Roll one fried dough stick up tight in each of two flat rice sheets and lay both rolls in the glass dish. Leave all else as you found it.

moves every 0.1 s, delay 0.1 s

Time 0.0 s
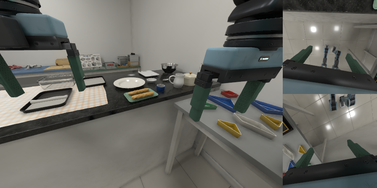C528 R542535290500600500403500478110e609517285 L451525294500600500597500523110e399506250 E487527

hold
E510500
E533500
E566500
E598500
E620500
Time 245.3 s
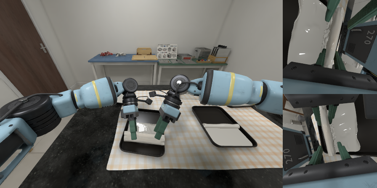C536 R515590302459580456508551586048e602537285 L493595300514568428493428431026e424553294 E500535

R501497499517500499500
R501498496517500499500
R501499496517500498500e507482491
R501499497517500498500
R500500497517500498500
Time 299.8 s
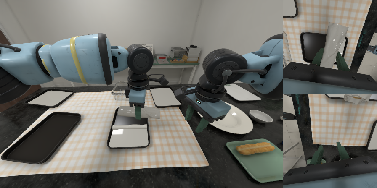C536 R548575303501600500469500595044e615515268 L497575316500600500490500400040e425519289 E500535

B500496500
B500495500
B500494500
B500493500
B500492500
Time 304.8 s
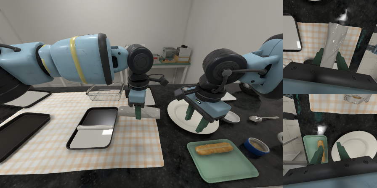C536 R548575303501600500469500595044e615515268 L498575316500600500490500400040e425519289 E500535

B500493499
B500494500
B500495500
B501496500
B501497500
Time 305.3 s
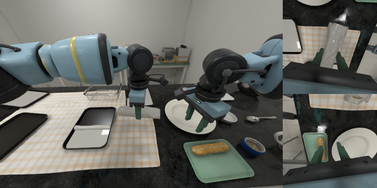C536 R548575303501600500469500595044e615515268 L497575316500600500490500400040e425519289 E500535

hold
hold
B499499500
B499498500
hold
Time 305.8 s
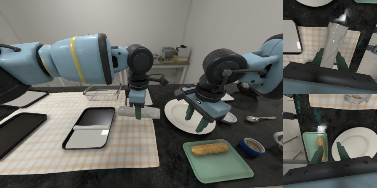C536 R548575303501600500469500595044e615515268 L498575316500600500490500400040e425519289 E500535

hold
hold
hold
hold
hold
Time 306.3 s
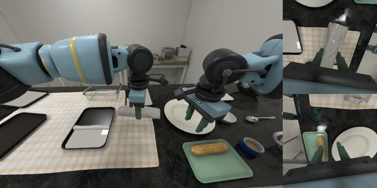C536 R548575303501600500469500595044e615515268 L498575316500600500490500400040e425519289 E500535

R502501499500500500503 L492500505
R504501498500501500500 L484500510501499500500
R504502498500501500497 L481500512502499500500
R504502498500501500500 L482499511502499500500
R505502497500502500500 L482500513502499500500
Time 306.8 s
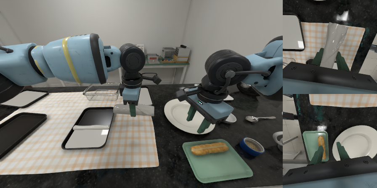C536 R549576302501600500470500595044e617515267 L491575320500600502491502400040e421520289 E500535

R506502497 L482500515
R506502498500501500500 L480500516502499500500
R505503498500502500500e506507498 L478500517502499500500e486500496
R505504497 L476500519502499500500
R506504497500502500500e507510498 L476499522503498500500
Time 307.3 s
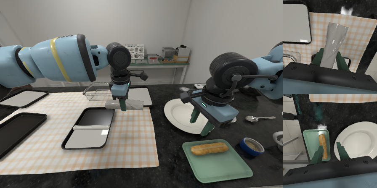C536 R552577301501600500473500596044e619517265 L480575328500600505493505400040e414521287 E500535

R506504497500502500500 L476500523503498500500
R507504496500502500500 L475499524503499500500
R507504495500502500500 L473498525503499500500
R508504494500502500500 L473498526503498500500e492501497
R508504495500502500500 L473499527503498500500
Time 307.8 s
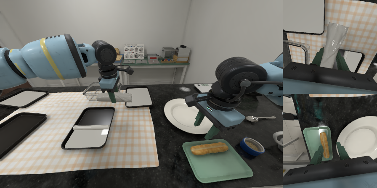C536 R556579298500600500477500597044e623521263 L466574341500599510496510401040e408523286 E500535

R508504495500502500500 L474498526503498500500
R508504496500502500500 L474499526503498500500
R508504496500503500500 L476499527503499500500
R508504496 L476500527504499500500
R508505496499502500500 L477502527504500500500e501503501
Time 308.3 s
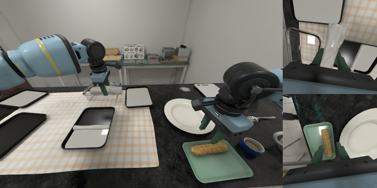C536 R560581296500600501481500598044e627523259 L452574356500599515499515401040e406526286 E500535

R508504497499502500500 L477504528504500500500
R507504497500502500500 L480506527504500500500
R506504497 L482507526503500500500
R505502498500502500500 L485506524503500500500
R505502498 L487507521503500500500
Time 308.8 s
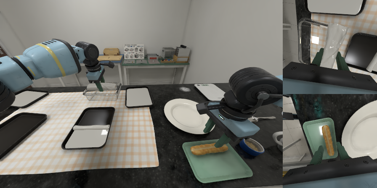C536 R564584294500600500484500599044e630525256 L441577370501598522499522402040e409530288 E500535

R504502497500501500500 L487508518503500501500
R504502497500501500500 L488506517503500501500
R504503498500502500500 L489506516503500500500
R504503498 L490506517503500500500
R504502497 L491507516
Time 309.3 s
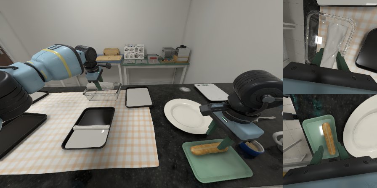C536 R566585293500600500487500599044e632527254 L434581380500596526499526404040e414534291 E500535

L495504510501500500500
L499501503
R500500500
hold
hold
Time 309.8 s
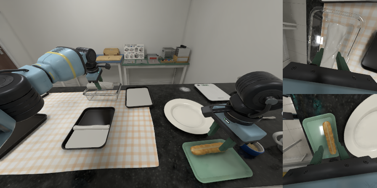C536 R567585292500600500487500599044e633528253 L432582384500596528499528404040e420536293 E500535

hold
R500502500 L500502500
R500503501500501500500 L500504500
R501504501 L500505500
R501503501 L501505500
R501504500 L501505500
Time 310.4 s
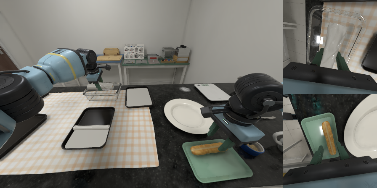C536 R567587293500600500488500599044e633528253 L432584384500596528499528404040e419537293 E500535

R501504500 L501505499499500500500
R501505500 L501505499
R501505500 L501505499
R501505500 L500505500
R500505500500501501500 L500506500
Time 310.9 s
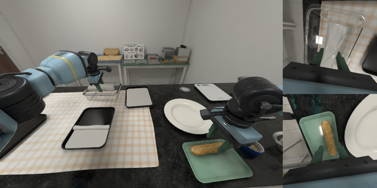C536 R568589293500600500488500599044e633529253 L433587383500596527499527404040e419539293 E500535

R500505501 L500506500499499500500
R500505501 L500505499
R500505500 L501505499
R500505499 L500505499
R500505500 L500505500
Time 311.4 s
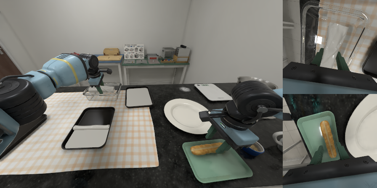C536 R568592293499600500489500599044e633531254 L433590383500597526500526403040e419540293 E500535

R500504500 L500505500
R500504500 L500505500499500500500
R501504500 L500505500
R501504500 L501505500
R500504499 L500505499
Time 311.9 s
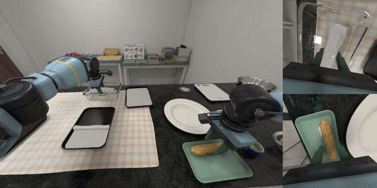C536 R568594293499600500489500599044e634532254 L433593383500597525500525403040e420542293 E500535

R499505499e499498501 L500505500
R500505500 L500506500499500500500
R500505500 L500506500
R500506500 L500507500
R499505500 L500505500
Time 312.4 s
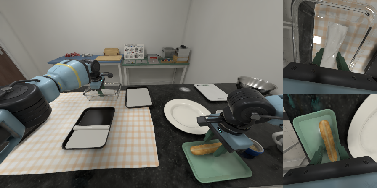C536 R568598293499600500489500599044e633532254 L433597383500597524500524403040e421544294 E500535

R499505500 L500505500
R500505499 L500505500499500500500
R501504500 L501505500
R501504500 L501504500
hold
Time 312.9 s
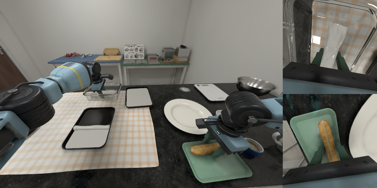C536 R568600293499600500489500599044e633533255 L433600383500597523500523403040e422546294 E500535

L500501499
hold
hold
R500500500500500500497 L499500501500500500507
R500500501500500500496 L499500502500500500514
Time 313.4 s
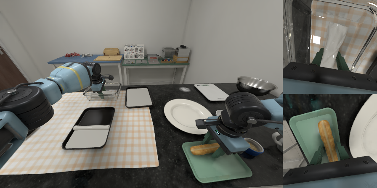C536 R568601293499600500489500599044e634534255 L433600383500597523500523403040e422546294 E500535

R500500501500500500497
L501500501
R500500500500500500497
hold
R500501500500500500497
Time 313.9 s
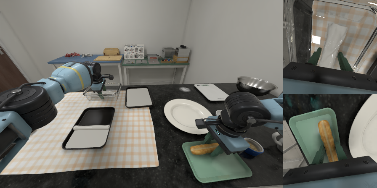C536 R568601293499600500489500599035e633534255 L433600384500597523500523403054e424546295 E500535

hold
hold
R500500500500500500497
hold
hold
R500500500500500500497 L500496499
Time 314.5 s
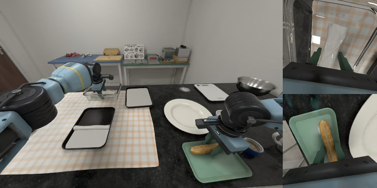C536 R568601293499600500489500599031e633534255 L433600384500597523500523403054e424546295 E500535

L500492498
R500499500 L500488498
R501497500 L501485498
R501494501500500500497 L501481497e494486498
R500492501500500500496 L501479495
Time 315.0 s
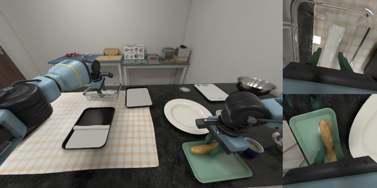C536 R568600293499600500489500599029e634533254 L433595383500597523500523403054e421543294 E500535

R500491500500500500508 L501475494
R500490500500500500508 L501474493
R500490500 L501480489499500500500
R500490499 L502486483498500500500
R500490499e499493498 L502487481498500500500
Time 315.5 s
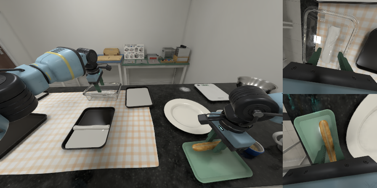C536 R568595293499600500489500599028e634532254 L434583379500597523500523403054e416535292 E500535

R499489499 L503487480498500500500
R499489500500501500500 L503487478497501500500e483488491
R499490501500502500500 L503487476497501500497
R499490502500502500500 L504490474497500500508
R498490502500503499500 L505495471496500500508
